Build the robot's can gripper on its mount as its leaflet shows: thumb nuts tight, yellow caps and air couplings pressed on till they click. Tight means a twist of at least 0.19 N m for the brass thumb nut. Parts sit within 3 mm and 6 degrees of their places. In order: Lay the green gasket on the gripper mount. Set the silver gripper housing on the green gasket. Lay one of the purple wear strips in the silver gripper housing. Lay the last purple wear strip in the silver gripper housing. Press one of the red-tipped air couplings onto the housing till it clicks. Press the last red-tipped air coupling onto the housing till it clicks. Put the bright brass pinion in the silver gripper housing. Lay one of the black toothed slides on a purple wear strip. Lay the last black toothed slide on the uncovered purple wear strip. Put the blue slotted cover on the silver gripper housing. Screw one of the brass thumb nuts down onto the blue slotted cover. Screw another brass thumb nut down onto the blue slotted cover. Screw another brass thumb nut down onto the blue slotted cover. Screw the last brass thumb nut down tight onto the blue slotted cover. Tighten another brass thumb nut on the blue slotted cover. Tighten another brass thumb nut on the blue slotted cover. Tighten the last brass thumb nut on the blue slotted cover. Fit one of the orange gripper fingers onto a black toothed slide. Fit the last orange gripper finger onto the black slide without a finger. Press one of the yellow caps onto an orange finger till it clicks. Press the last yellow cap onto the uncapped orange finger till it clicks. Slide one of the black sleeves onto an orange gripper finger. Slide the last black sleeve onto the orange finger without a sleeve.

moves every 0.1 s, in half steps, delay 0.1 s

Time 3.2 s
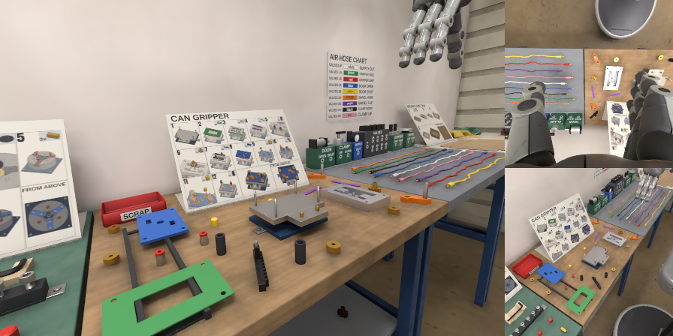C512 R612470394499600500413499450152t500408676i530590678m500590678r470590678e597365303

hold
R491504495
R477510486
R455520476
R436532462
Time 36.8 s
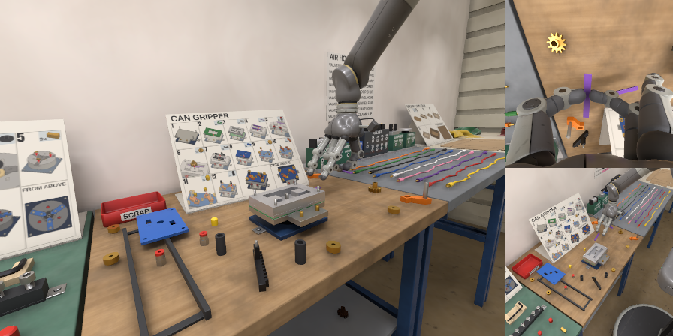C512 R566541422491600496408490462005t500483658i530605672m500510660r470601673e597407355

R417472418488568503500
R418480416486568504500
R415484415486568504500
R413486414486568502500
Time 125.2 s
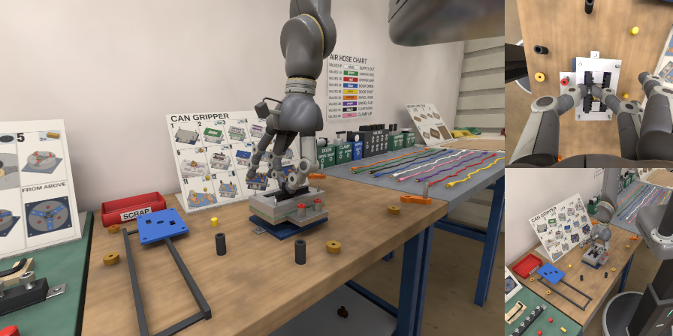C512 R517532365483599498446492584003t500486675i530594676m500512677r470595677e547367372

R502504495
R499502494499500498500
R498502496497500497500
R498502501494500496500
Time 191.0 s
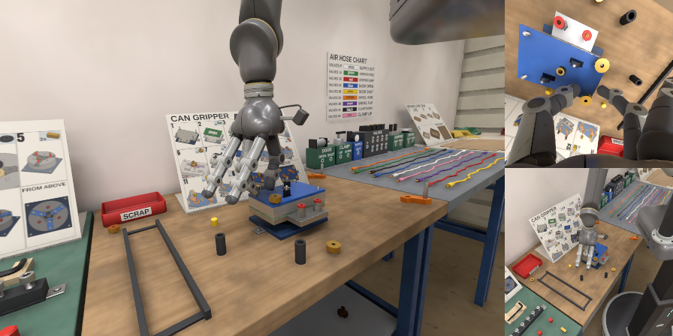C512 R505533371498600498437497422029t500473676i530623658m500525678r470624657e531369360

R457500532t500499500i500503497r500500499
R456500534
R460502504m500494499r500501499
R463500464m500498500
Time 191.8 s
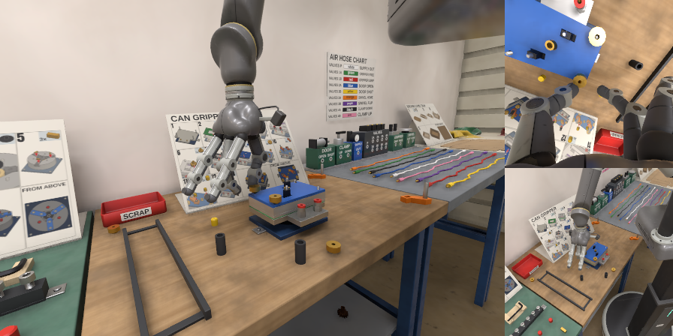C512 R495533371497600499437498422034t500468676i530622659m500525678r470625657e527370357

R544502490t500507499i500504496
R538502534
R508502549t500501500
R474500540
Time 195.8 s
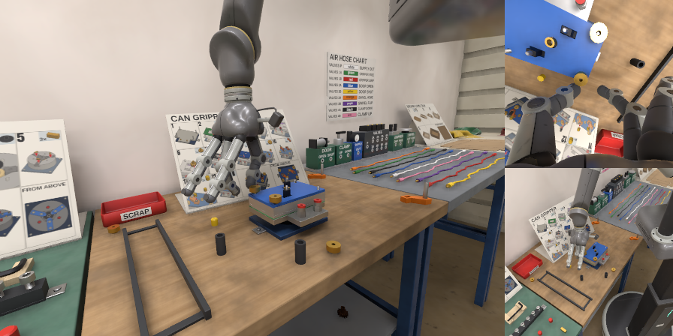C512 R493533372498600498437497422031t500471676i530622659m500525678r470625657e526372358

R555504455t500504499
R547502484t500506499
R541502535t500504500
R514500553t500501500
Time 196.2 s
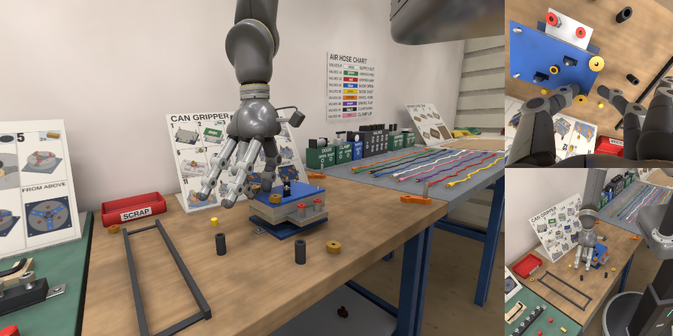C512 R502534367498600499437498422031t500471676i530622659m500525678r470625657e528370356

R480500539
R459500531
R454500540
R458502509m500494498
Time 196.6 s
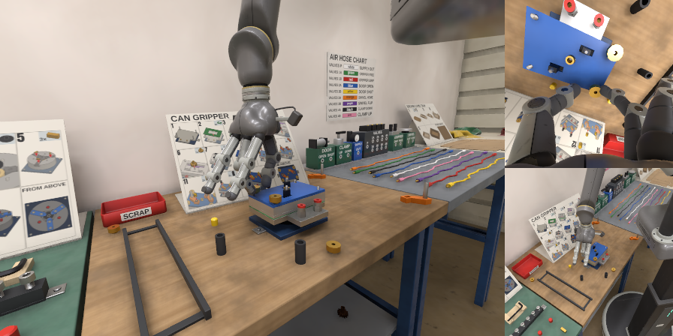C512 R501533375498600498437497422034t500473676i530622659m500530679r470625657e530371362

R462500466m500496499
R489498448m500499500
R524498459
R543500464
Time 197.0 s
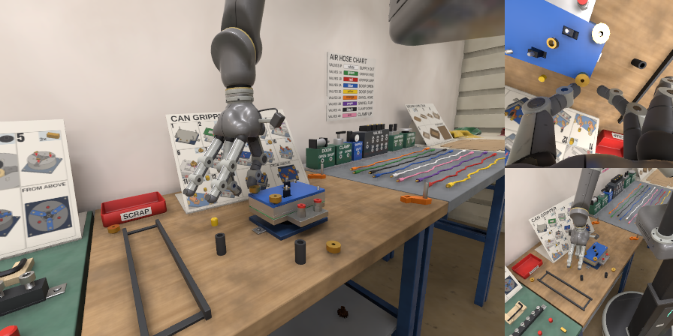C512 R494534372498600498437497422031t500471676i530622659m500525678r470625657e527372359

R549500457t500505499
R547500488t500505499
R542498536
R511498552t500501500
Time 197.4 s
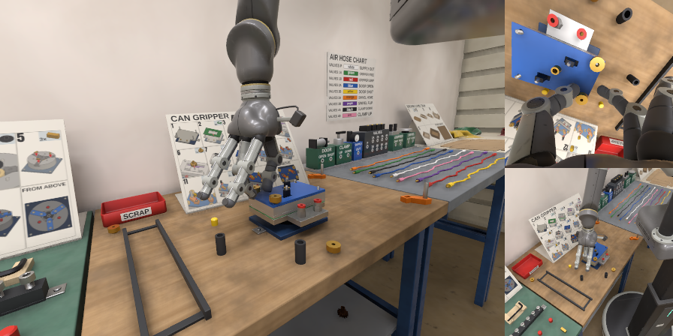C512 R503533367498600498437497422030t500472676i530622659m500525678r470625657e528369357

R473498538
R454500531
R452500540e491516504
R456502510m500493498
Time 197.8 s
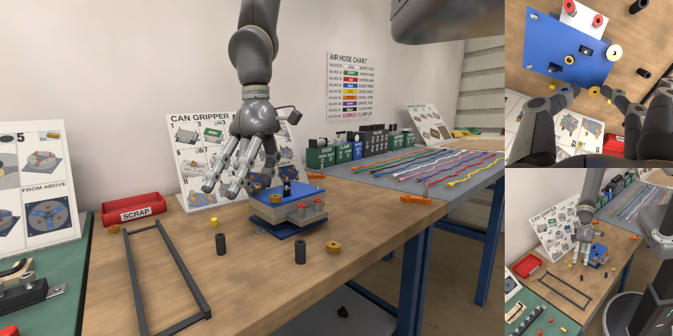C512 R500533375498600498437497422035t500472676i530622659m500531679r470625657e531371362

R459498465m500496499
R487498449m500499500
R524500459m500501500
R544502466
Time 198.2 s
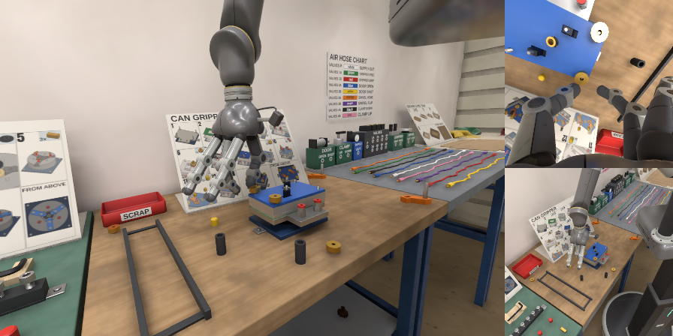C512 R493533372498600498437497422030t500472676i530622659m500525678r470625657e527372358

R550504454
R543502484t500506498
R539500531
R514502548t500502499
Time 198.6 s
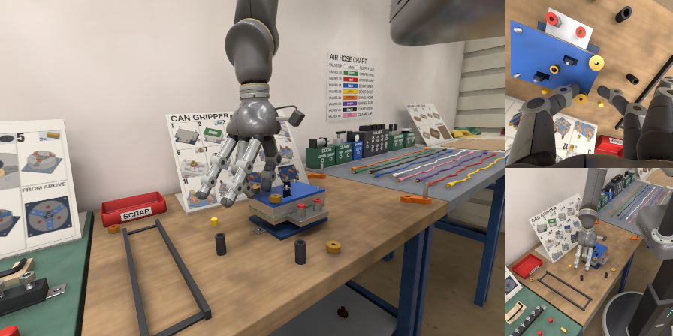C512 R502533367498600499437497422031t500471676i530622659m500526678r470625657e528369356

R481502537t500500501
R471500515
Rm500496500
Rm500495500
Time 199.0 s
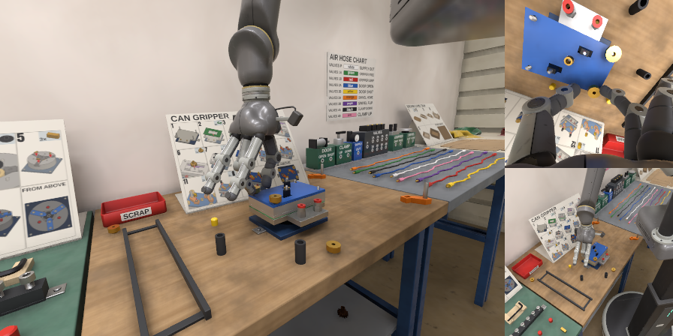C512 R501533374498600498437497422034t500472676i530622659m500530678r470625657e531371361

Rm500495500
R501500502m500496499
R489502516m500494499
R476504530m500494498
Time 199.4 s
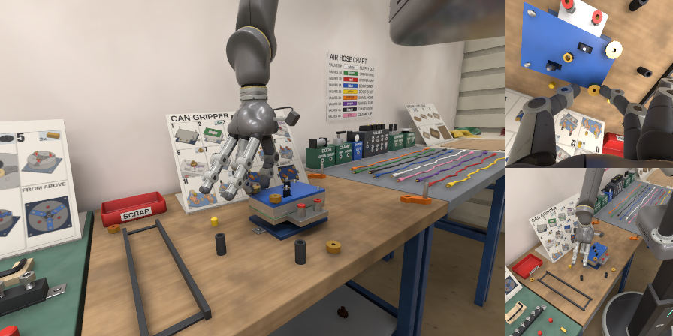C512 R501534374498600498437497422033t500472676i530622659m500529679r470625657e530371361

R464504507
R456502464m500495498
R480498450m500501500
R522498460
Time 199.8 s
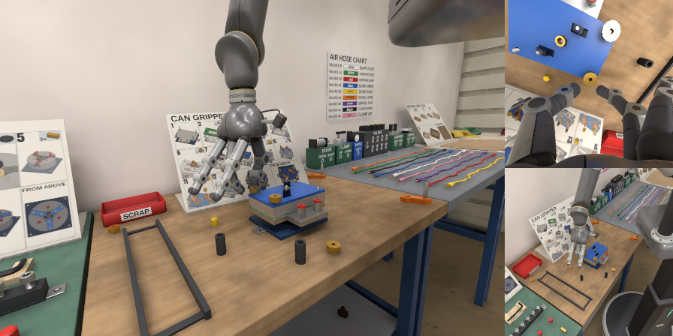C512 R494534375498600498437497422028t500472676i530622659m500523677r470625657e527373360

R546500465t500501499
R553500451t500505498
R554502473t500507498
R551504522
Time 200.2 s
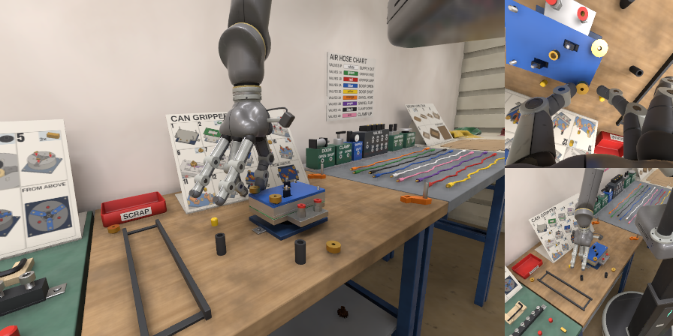C512 R499534368498600498437497422034t500467677i530622659m500525678r470625657e527370356

R519502549
R477500543t500500501
R457498536
R453498542m500498500
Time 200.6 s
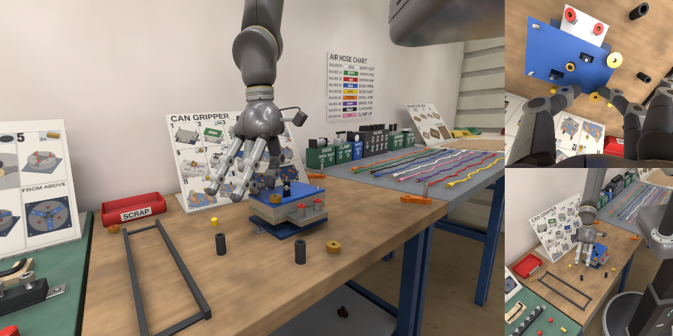C512 R503534373498600497437497422031t500473675i530622659m500527678r470625657e531371361

R458500514t500499500e483508492
R461500469m500497500
R485498450m500499500
R524500459
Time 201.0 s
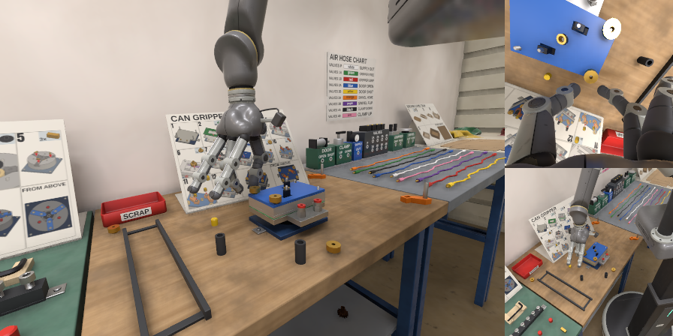C512 R493534375498600497437497423030t500472676i530622659m500526678r470625657e528373360

R544502466
R552504454t500504499
R548502479t500506499
R544500527t500504499
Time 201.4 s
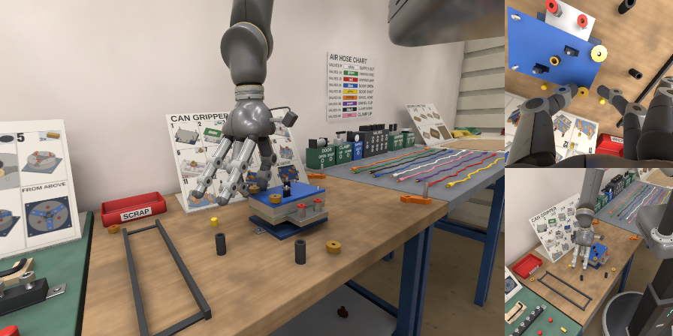C512 R500534368498600498437497422033t500469676i530622659m500525678r470625657e527370356

R518500551t500501500
R481500541
R460498533
R450500541
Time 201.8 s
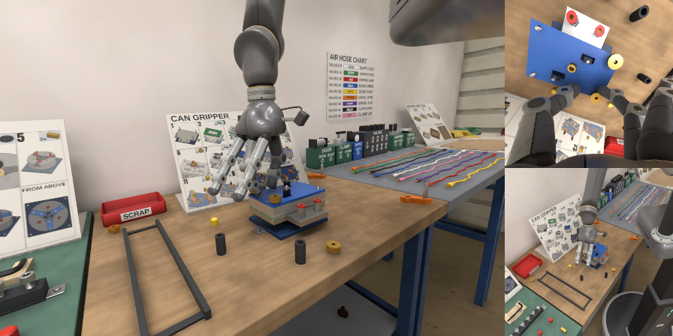C512 R504534373498600497437497422032t500472676i530622659m500527678r470625657e531370361

R455502517m500493498
R458502468m500495499
R484500448m500499500
R522500460
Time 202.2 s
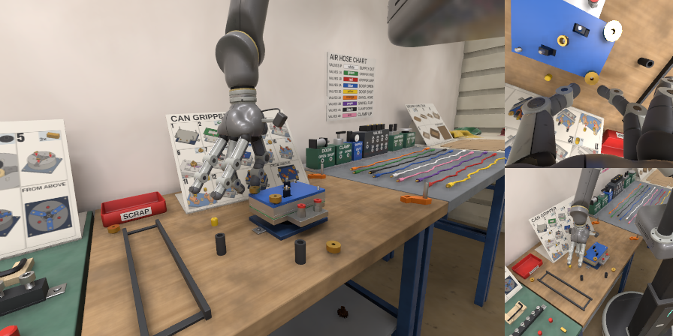C512 R494534375498600497437497422030t500472676i530622659m500525678r470625657e528373361

R545500468
R555502455t500504499
R554500474t500506499
R546498526t500504499
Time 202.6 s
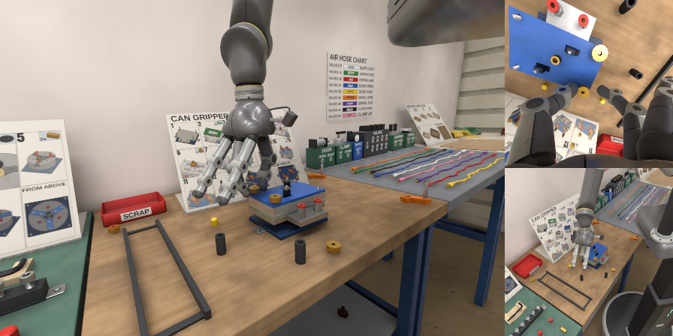C512 R501534367498600498437497422032t500470676i530622659m500525678r470625657e528369357

R515500550
R478502540
R459500531t500499500
R448498546e493514509
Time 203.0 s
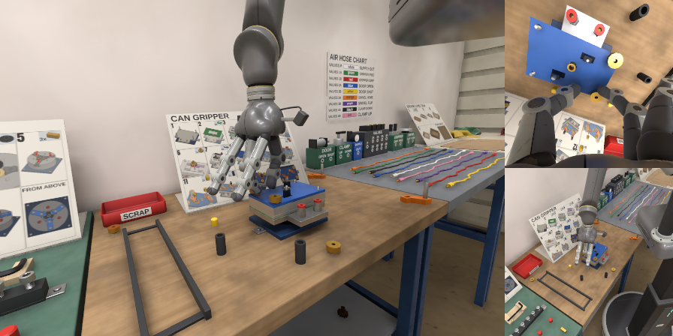C512 R505534373499600497437497422031t500473676i530622659m500527678r470625657e531370362

R470498541
R492490517m500496499
R500486500
hold
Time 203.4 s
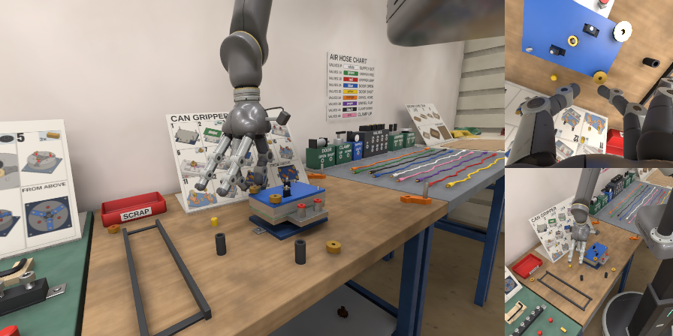C512 R498532380498600498437497422030t500472676i530622659m500526678r470625657e531371363

hold
hold
R507478497
R515456489
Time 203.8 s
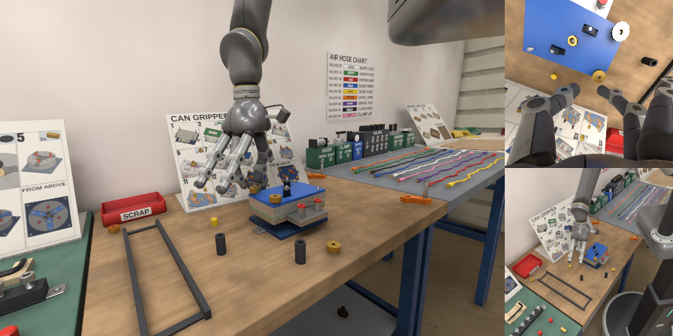C512 R497532380498600498437497422030t500472676i530622659m500525678r470625657e531371363

R532454478
R549466466
R552478464
R544486470
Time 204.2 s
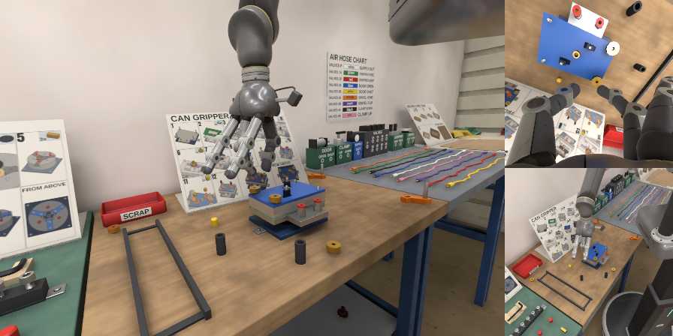C512 R504523375498600498437497422030t500472676i530622659m500525678r470625657e537362359

R525494483
hold
hold
hold
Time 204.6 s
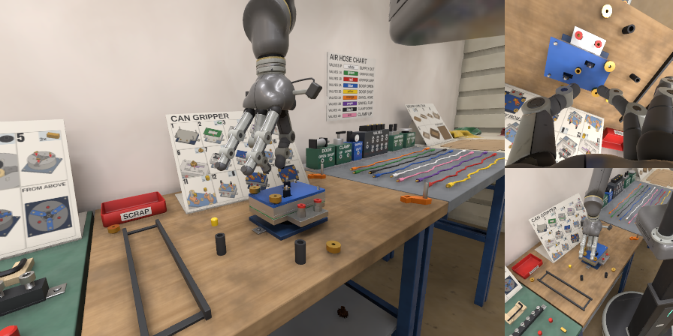C512 R510521371498600498437497422030t500472676i530622659m500525678r470625657e540359357

B500500501
B498500508
B495500522
B491500538
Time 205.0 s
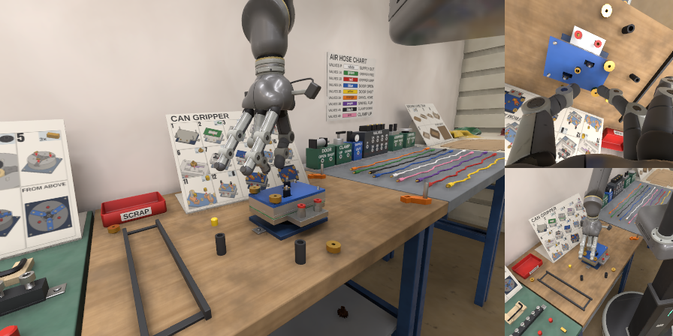C512 R509522370498600498438497422030t500472676i530622659m500525678r470625657e539359356

B488499552
R498500496 B486499562
B485499567
B484499569
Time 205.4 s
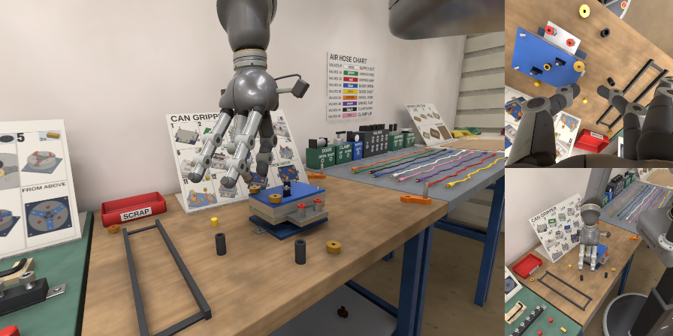C512 R498522353498600497450497414030t500472676i530622659m500525678r470625657e530359344

B484499568
B485499562
B487499553
B491500541
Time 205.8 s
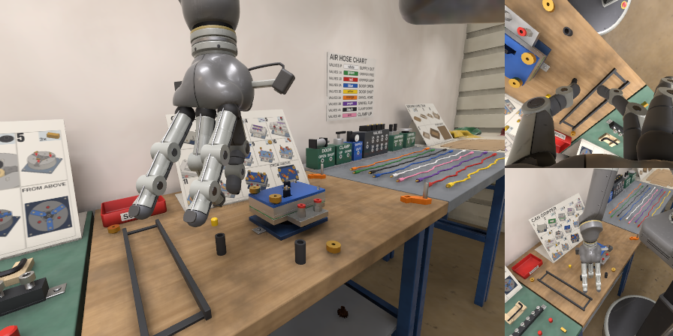C512 R488522327499600497468497405030t500472676i530622659m500525678r470625657e521359324

B494500526
R502500504 B497500511
R502500504
hold
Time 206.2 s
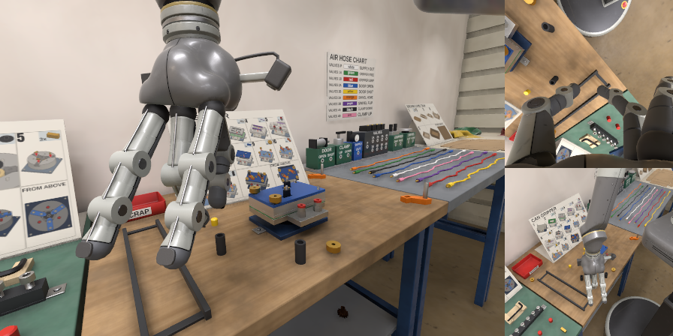C512 R485522315499600498477497403030t500472676i530622659m500525678r470625657e518359315

hold
hold
R512504508t500497500m500503500
R525510522500502500500
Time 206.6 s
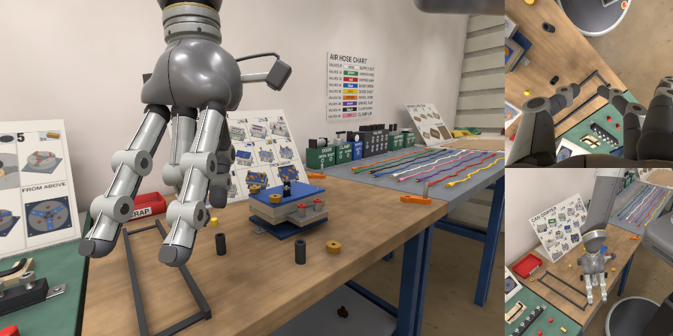C512 R485522316499600497477497403030t500472676i530622659m500525678r470625657e518359316

R539516535t500498500
R554520544498502501500
R571524552498504501500
R584528559497508499500
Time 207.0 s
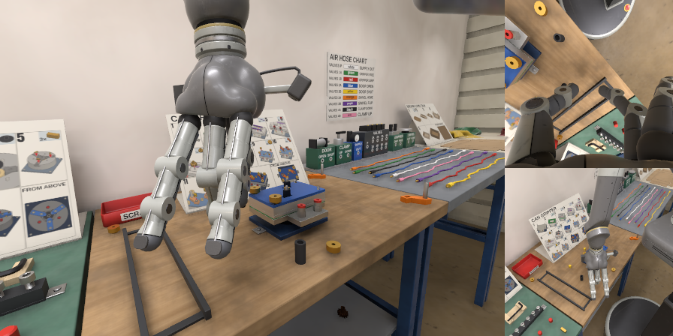C512 R493525323499600497476497403035t500470676i530622659m500528678r470625657e519360322

R593532558500512500500
R596536550500516500500
R596540537500518500500
R593544528500518500500
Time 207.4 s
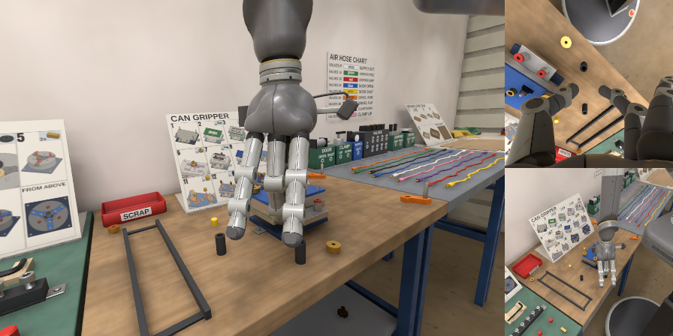C512 R513532335499600496467496406035t500470676i530622659m500528678r470625657e522364335

R575542518500516500500
R555534511502512499500
R536526508502508499500
R524516505502506499500
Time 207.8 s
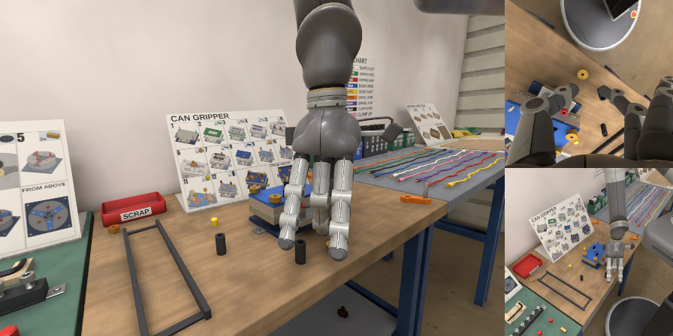C512 R530541339498600496456495410035t500470676i530622659m500528678r470625657e520374346

R512508503
R504502500500500500500
hold
hold
